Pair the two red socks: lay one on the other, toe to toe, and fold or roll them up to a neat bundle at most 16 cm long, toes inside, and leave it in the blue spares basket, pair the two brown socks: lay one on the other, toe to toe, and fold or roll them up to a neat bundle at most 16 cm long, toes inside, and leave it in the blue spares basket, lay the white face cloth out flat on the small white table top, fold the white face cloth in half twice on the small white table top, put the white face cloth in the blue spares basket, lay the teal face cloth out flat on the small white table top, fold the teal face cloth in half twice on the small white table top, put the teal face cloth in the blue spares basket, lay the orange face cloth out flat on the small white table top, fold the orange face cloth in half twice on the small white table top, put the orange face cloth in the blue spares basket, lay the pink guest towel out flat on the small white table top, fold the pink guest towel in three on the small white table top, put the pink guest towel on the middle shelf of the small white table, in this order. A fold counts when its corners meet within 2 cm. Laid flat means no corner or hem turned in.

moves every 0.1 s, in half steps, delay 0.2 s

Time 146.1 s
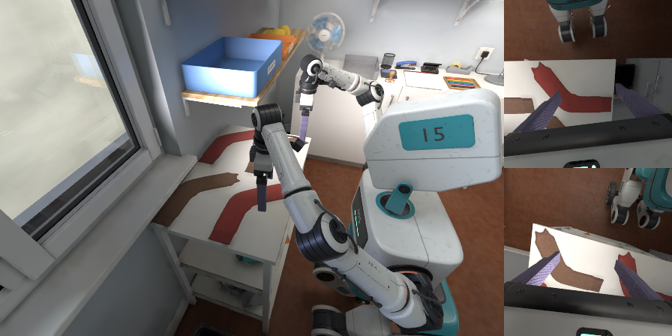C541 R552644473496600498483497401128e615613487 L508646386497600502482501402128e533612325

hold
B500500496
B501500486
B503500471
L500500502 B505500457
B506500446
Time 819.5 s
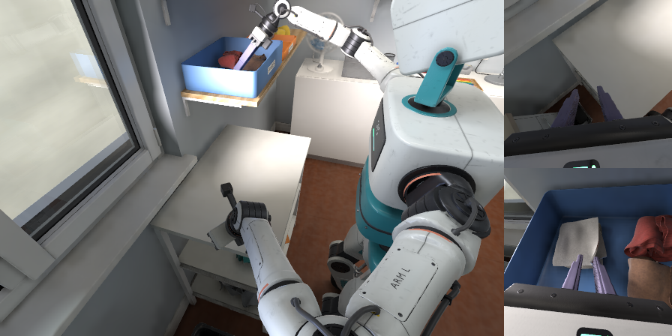C541 R483591511440580497524522595024e595569501 L475660360467587537576501565044e519578264

R501502508500500500485
R501502508
R501502506
R501502506
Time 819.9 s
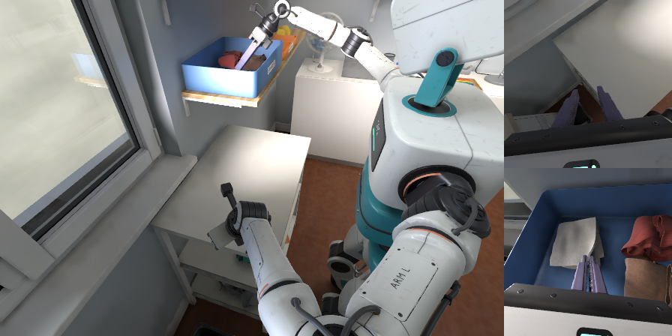C541 R483591512440580497524522595002e595569501 L475660360467587537576501565044e519578264

hold
R500500502
hold
hold
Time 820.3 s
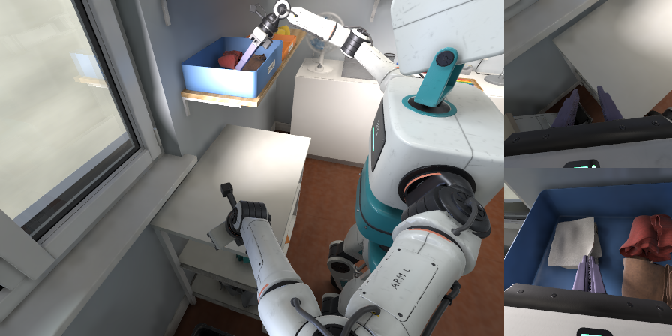C541 R483591513440580497524522595002e595570502 L475660360467587537576501565044e519578264

R494498503
R489496509
R485500510
R485502510
R485504510
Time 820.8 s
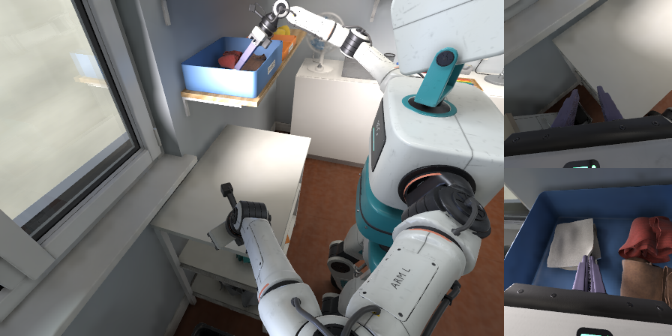C541 R482591515440580497524522594002e593569501 L475660360467587537576501565044e519578264

R485504508
R491504505
hold
hold
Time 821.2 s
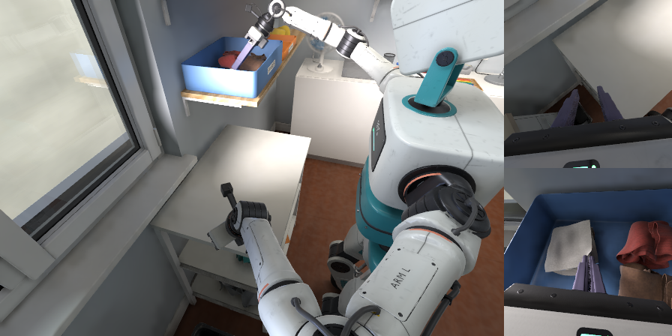C541 R479592517440580497524522595002e589569499 L475660360467587537576501565044e519578264

R500500502500500500514
R500500504500500500528
R501498506
R501496510500500500540
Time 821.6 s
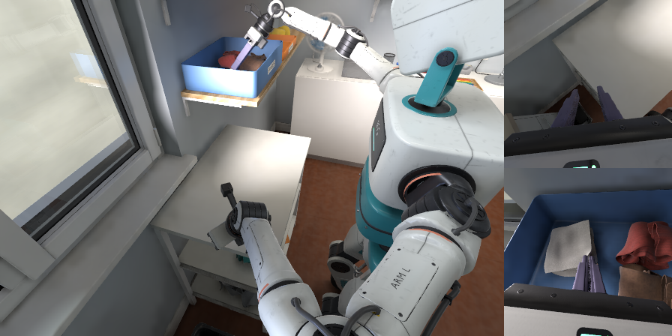C541 R478592517440580497524522595002e589569499 L475660360467587537576501565044e519578264

R499494510500500500531
R499496510
R499496510
R499498510
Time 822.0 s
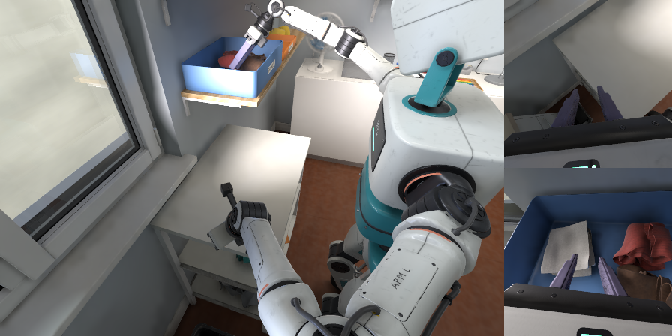C541 R478591519440580497524522594050e588569499 L475660360467587537576501565044e519578264

hold
hold
hold
R500510500
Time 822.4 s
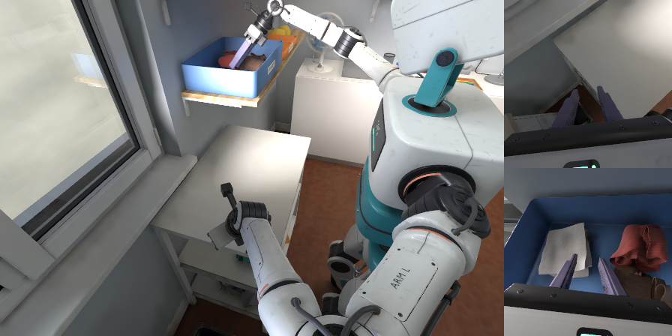C541 R478591521440580497524522595050e587568498 L475660360467587537576501565044e519578264

R500520500
R500522498
R500516496
R497510492
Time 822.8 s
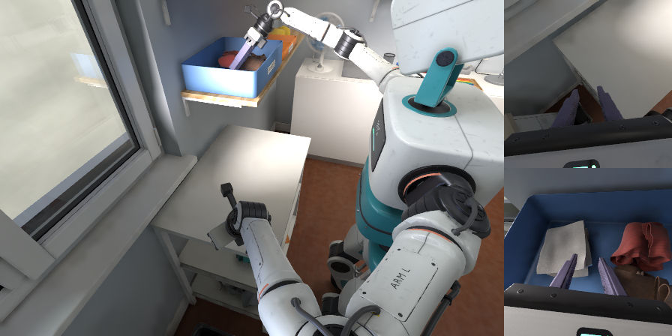C541 R478594521440580497524522595050e588569499 L475660360467587537576501565044e519578264

R496506485
R494502483
R494500485
R495496489
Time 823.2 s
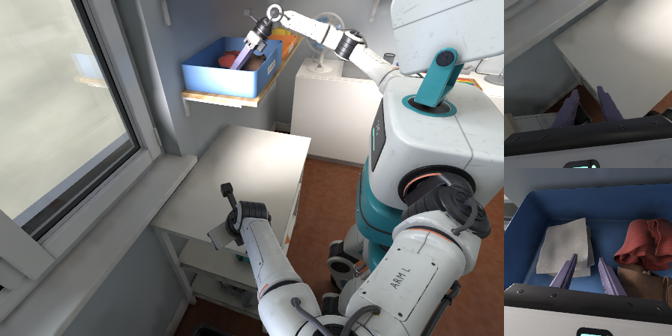C541 R477596518440580497524522595050e588571500 L475660360467587537576501565044e519578264

R497490492
R499486488
R500484486
R500488486
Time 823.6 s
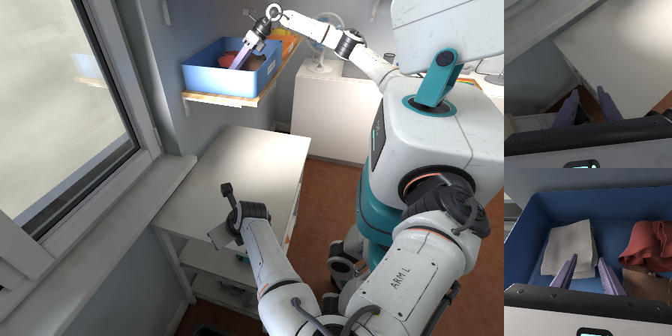C541 R477594516440580497524522595050e588570499 L475660360467587537576501565044e519578264

R499492488
R499496494
R500498498
hold
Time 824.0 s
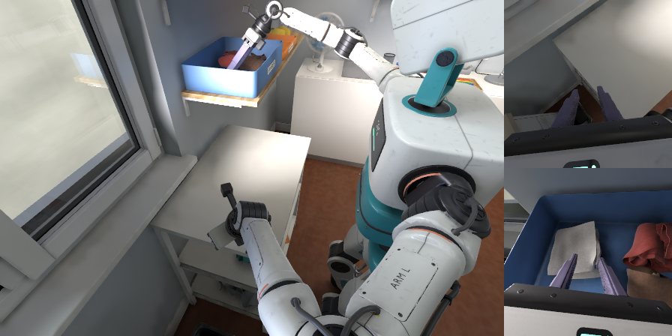C541 R476592513440580497524522595050e588569499 L475660360467587537576501565044e519578264

hold
R500500500500500500492
hold
hold
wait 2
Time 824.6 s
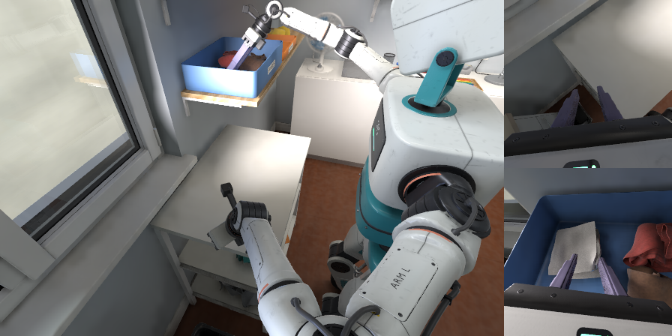C541 R476592513440580497524522595048e588569499 L475660360467587537576501565044e519578264

hold
R500500500500500500491
R502500502
R503500506500500500491
R503500508
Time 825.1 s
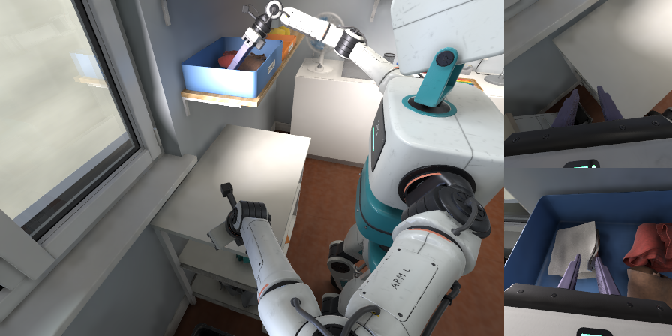C541 R476592513440580497524522595033e588569499 L475660360467587537576501565044e519578264

R501500508500500500491
R501500506
R502502504500500500493
R503502506500500500493
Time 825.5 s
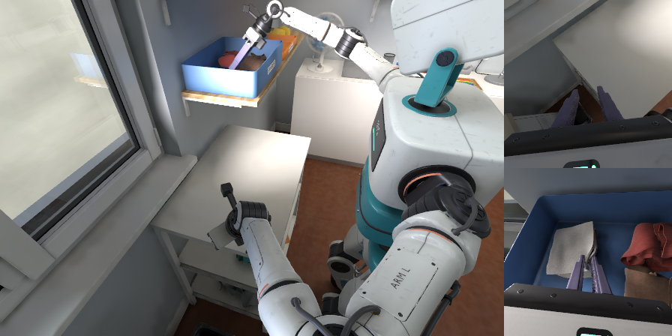C541 R477592515440580497524522595015e588569499 L475660360467587537576501565044e519578264

R503502508500500500495
R501502506
R500502504
R500502502
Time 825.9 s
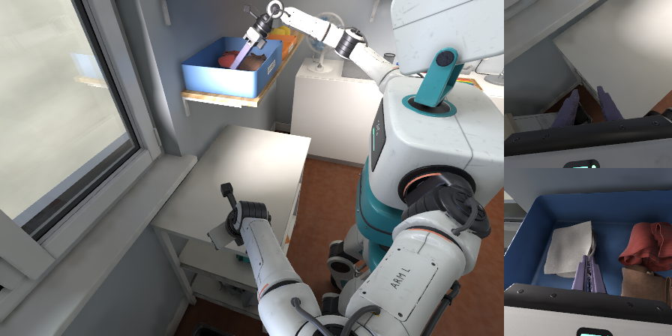C541 R478592516440580497524522595004e588569499 L475660360467587537576501565044e519578264

hold
hold
R506496499
R511494495
R515496492
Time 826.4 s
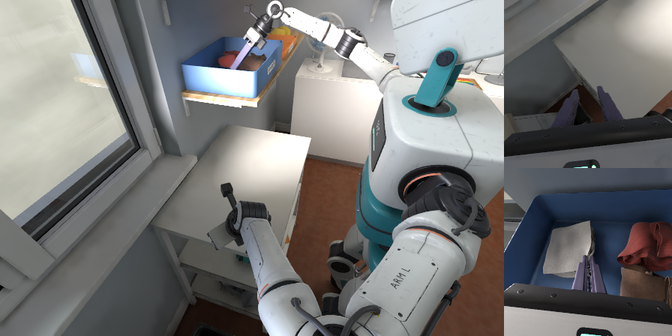C541 R478592516440580497524522595004e588569499 L475660360467587537576501565044e519578264

R515498494
R515502494
R515504494
R508504497
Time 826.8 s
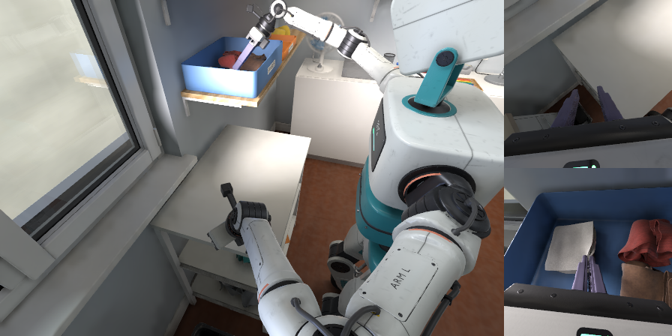C541 R480592515440580497524522595004e592570501 L475660360467587537576501565044e519578264

hold
hold
hold
R504500498
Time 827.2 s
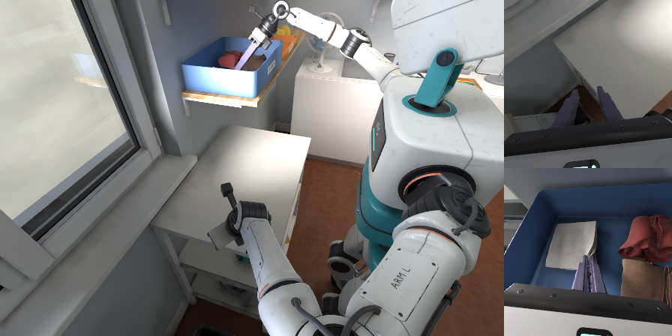C541 R482592514440580497524522595004e594570501 L475660360467587537576501565044e519578264

R506502497500500500514
R506502501500502500510
R504500504500502500526
R503496508
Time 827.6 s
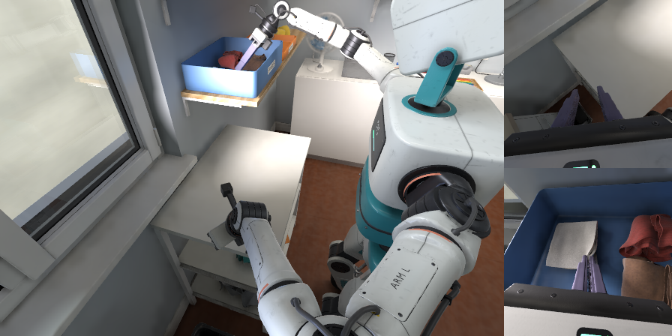C541 R483592514440580497524522595004e594570502 L475660360467587537576501565044e519578264

R503496510500498500528
R503494512
R505494513
R503494508
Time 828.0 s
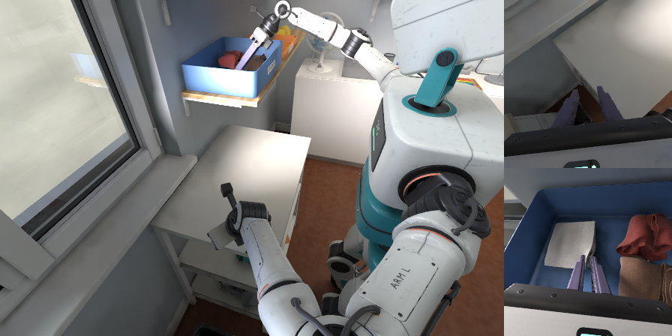C541 R484592515440580497524522594021e595570502 L475660360467587537576501565044e519578264

hold
hold
hold
hold
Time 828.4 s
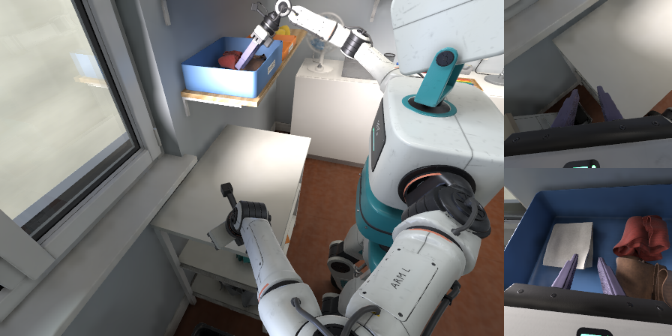C541 R484591517440580497524522595046e595570502 L475660360467587537576501565044e519578264

hold
R500494502506506501503
R497486506514510503493
R499476506521512506500
R502472502525514511489
R506470497523512514500e535494508
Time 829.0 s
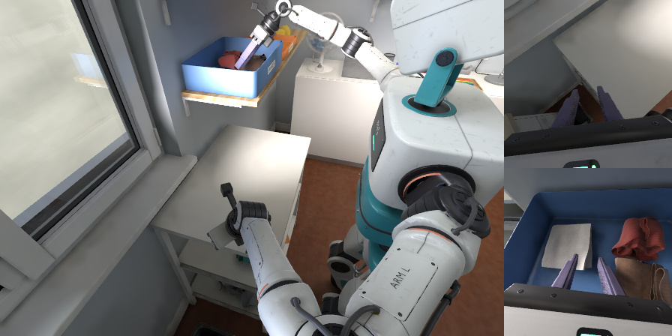C541 R484590518439579503528518595046e596569502 L475660360467587537576501565044e519578264

R511468493522510518486e543498509
R515472490522510520500
R515474488520508520500
R513480489516504518500
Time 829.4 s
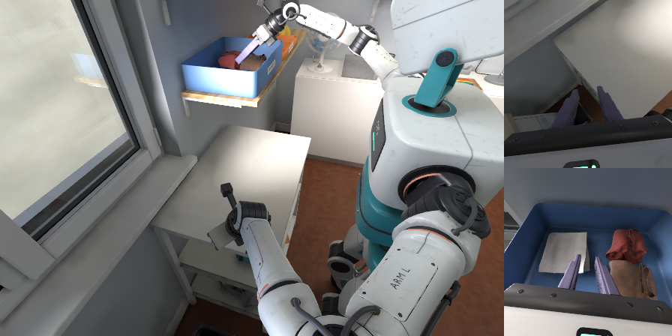C541 R486583517432570523535503593032e603568503 L475660360467587538576501565044e519578264

R509486493513502513500
R504494496
R502498498502500502503
R500500500500500500500
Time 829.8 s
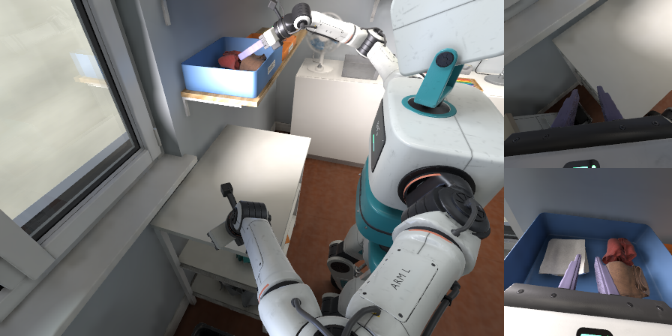C541 R489578514425556535539496592032e610571505 L475660360467587538576501565044e519578264

hold
R500500500498500500496
hold
R500500500
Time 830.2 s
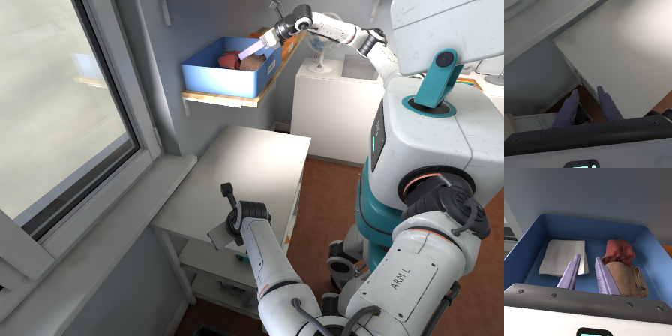C541 R489578514425556535540496592035e611571505 L475660360467587537576501565044e519578264

R500500500500500500505
hold
hold
R506488481502500502500
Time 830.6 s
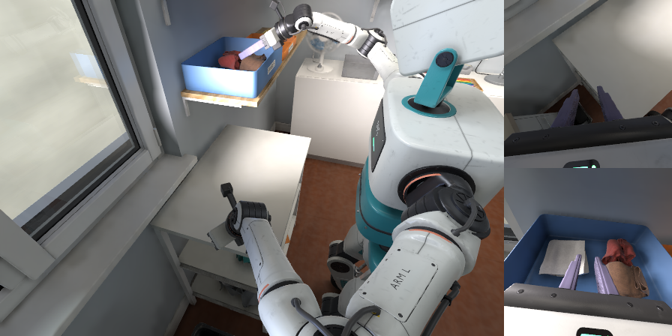C541 R489578514425556535540497592030e611571505 L475660360467587537576501565044e519578264

R514476461503502506500
R521462440505502511500
R520456426505502511500
R515464415503502508500
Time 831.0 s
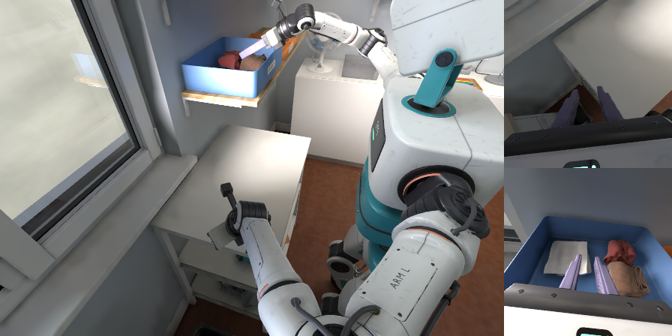C541 R491575510424554536540496591030e611571505 L475660360467587537576501565044e519578264

R506478410503502506500e475470489 L500498500
R496490407502500502500
R488496404498500498500 L500496500
R484500404498500496500 L500494500502500500500
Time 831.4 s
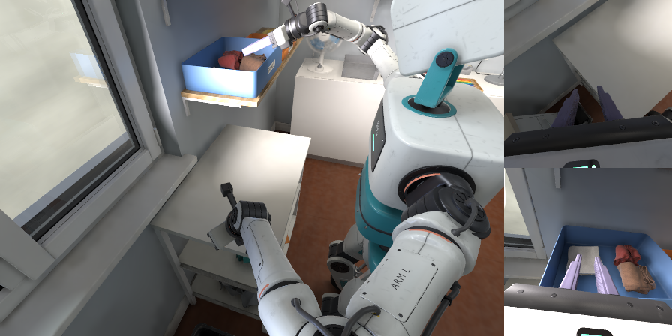C541 R494568492421547539542496591030e609567504 L475660360467587537576501565044e519578264

R484504404498500496500 L500490500
R484504402497500494500e436456461 L502488502502502502500
R482506404497498494500e435456453 L504486504502502502500
R482508406497498492500e435462449 L504480502
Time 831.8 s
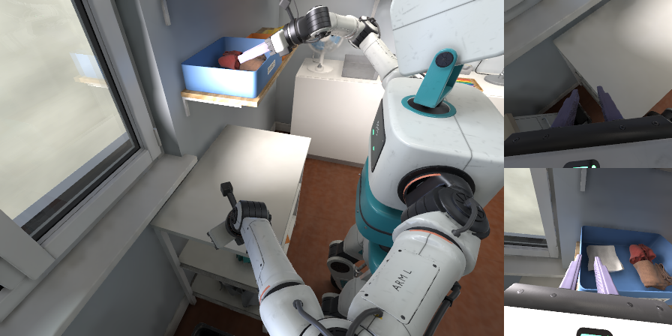C541 R491568470422549539542496591030e595559498 L475659360467586538576500565044e520578264

R484514410497500490505e437470447 L504472502502502502500
R490536425495498489500e448484456 L505458507506504505500
R498566439493496487500 L511446509506504505500
R502586458494496485500 L515442512506504503500
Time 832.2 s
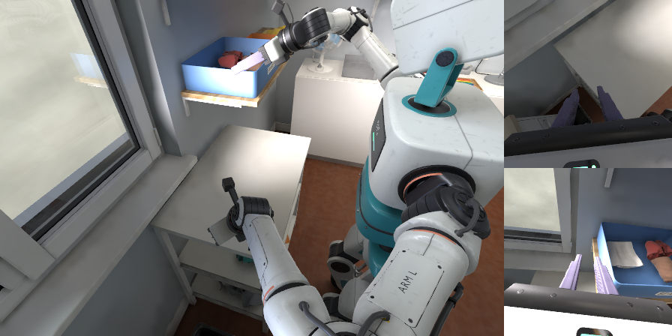C541 R486570450425554537542496591030e581550487 L476654361466585540577501564044e521577262

R503596470495494487500 L513444511506504503500
R505598474495494487500 L513444509506506505500
R508598479495494487505e483532504 L513442511506506505500
R510596483495492487500e489532507 L513444513506504503500
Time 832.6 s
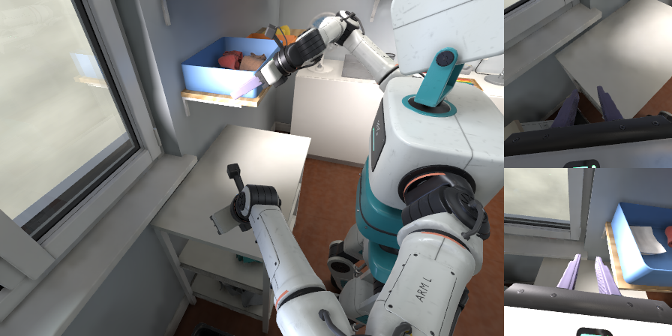C541 R486587439429563532538496592035e573553484 L478642363465582545579500561044e525575259

R513594489495492487500e493536511 L511446513506504503500e508482499
R522594498494492485500e502540520 L512444515506504505500e508482497
R533592508494490485500e515542530 L516442516506506505500
R542584525496490485500e532540540 L516446516506506503500
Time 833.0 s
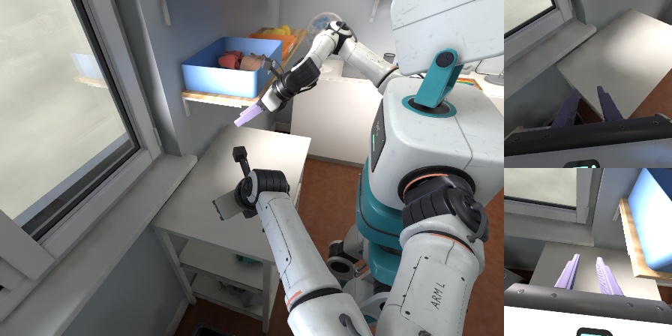C541 R488608436434571527533495594040e570561485 L481629365464579549581500558044e528573257

R546574541496490485503e551538548 L512448515504504502500
R549566551497490488500e565534551 L510452515504504502500
R552558558497490488504 L511458513504504502500
R554556556497490488500 L509462513504502502500
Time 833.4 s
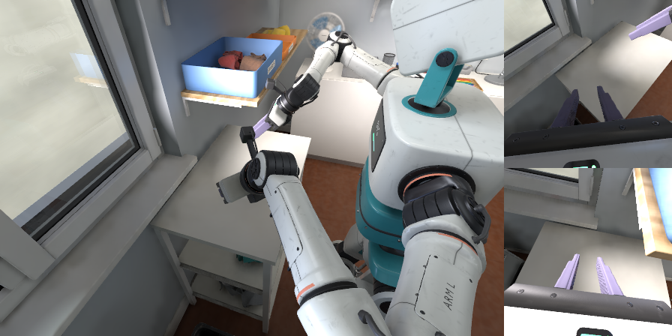C541 R496627441441578519526496596040e577570493 L485617369464576554583500555044e529570257

R557556554497492490500 L509466513504502502500
R558554557499494490500 L509468511504502502500
R560550559499494490500 L509470511504502502500
R564546559499496492500 L509474511504504502500
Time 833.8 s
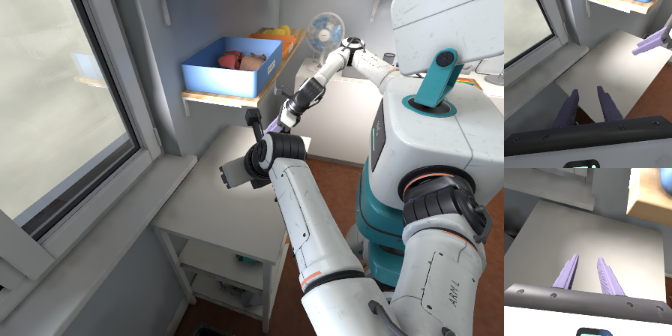C541 R508640453446583513518496598044e594577503 L487608372464574557584500554044e529568258

R568544560499498494500 L509478509
R572542556501498494500 L509478509502502500500
R577540550 L509480509
R579536547498500496500 L505482507502500502500
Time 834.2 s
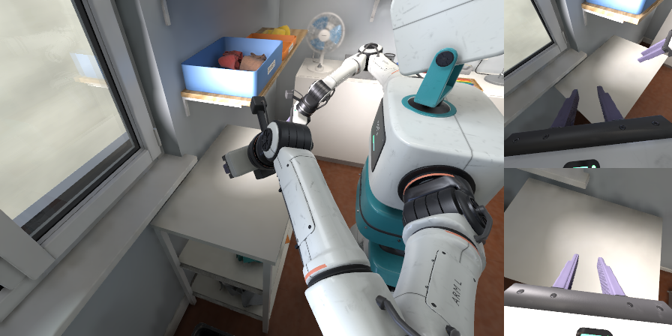C541 R522650466451586511515496599044e616584507 L489602374464572559586500552044e529566258

R582534543 L505482507504500502500
R580528543500500496500 L505484507
R580526545e605516455 L506486505502502500500
R580526543500502496500e602514449 L504490504
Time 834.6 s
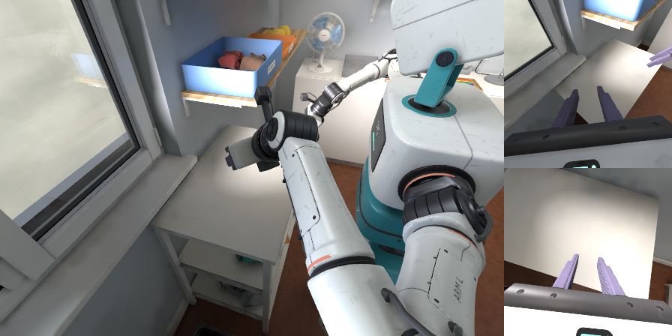C541 R540658476453588510514497599044e641589503 L490598375463571561586500551044e529565259

R580524539e597510440 L502492504
R585520537500500498500e590500431 L502492504
R585518537e582490428 L504492504502500502500
R569514532e561486440
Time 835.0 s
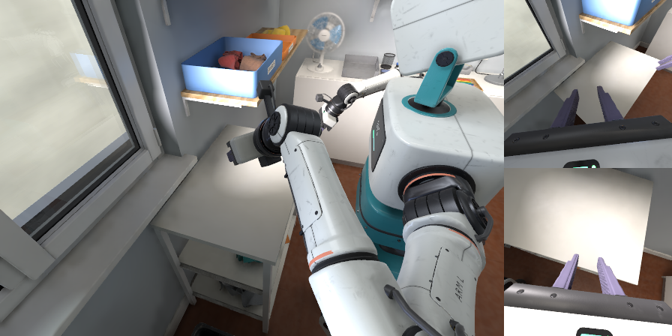C541 R557664485454588510515496599044e663591491 L491596376464570561586500551044e529564259

R550510521500500498500e541488458
R527506511
R508502505
hold
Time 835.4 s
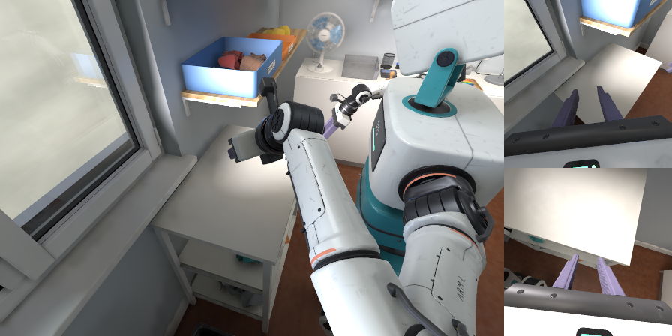C541 R573667491455589510514496599044e678589478 L492594377463569562586500551044e529564259

hold
hold
R500504500 L500504500
R500512500e500512500 L500512500e502506500
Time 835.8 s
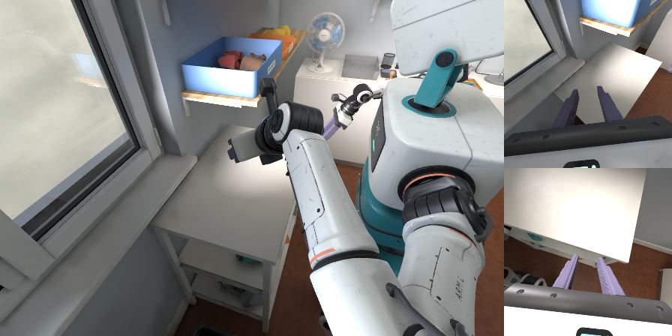C541 R574667492456589510514496599044e678589477 L492595377463569562586500551044e529564259

R500522500e500524498 L500520500e502516500
R500528500e502530498 L500528500e500528500
R500534500e500532500 L500536500e500534500
R500542500e498536502 L500544500e500538500
